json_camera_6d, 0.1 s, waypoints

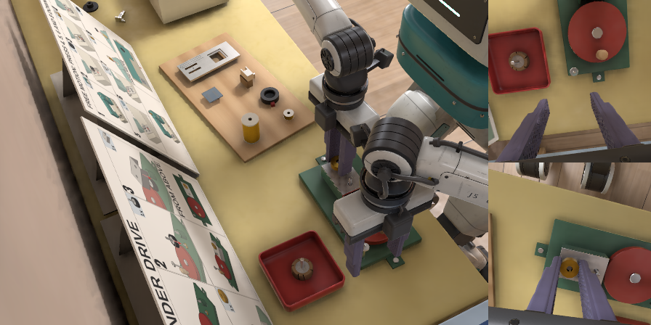R 168 -2 1096, 7 61 79, 51 66 -56, 26. L 197 143 933, 8 61 79, 90 -38 21, 62. Base. Camera 931, -8 -61 -79
{"right": {"position": [0.168, -0.002, 1.096], "rotation": [0.859, -0.440, 0.263, 0.507, 0.657, -0.558], "gripper": 0.026}, "left": {"position": [0.197, 0.143, 0.933], "rotation": [-0.426, -0.692, 0.583, 0.901, -0.381, 0.206], "gripper": 0.062}, "base": [0.000, 0.000, 0.000]}

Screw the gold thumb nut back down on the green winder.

{"right": {"position": [0.168, -0.002, 1.095], "rotation": [0.964, -0.247, 0.100, 0.256, 0.751, -0.608], "gripper": 0.000}, "left": {"position": [0.197, 0.143, 0.934], "rotation": [-0.424, -0.695, 0.580, 0.902, -0.379, 0.206], "gripper": 0.062}, "base": [-0.001, 0.000, 0.000]}
